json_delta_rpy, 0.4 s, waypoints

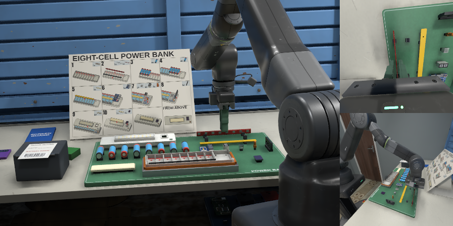R 695 -84 45, 2 -1 -100, -97 22 -2, 12. Camera -613 470 476, 93 -27 -26, -29 -96 -4

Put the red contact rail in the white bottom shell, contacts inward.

{"arm": {"position": {"x": 0.6, "y": 0.2, "z": -3.1}, "rotation": {"roll": 0.3, "pitch": -0.4, "yaw": 0.0}, "grip": 0.00}}
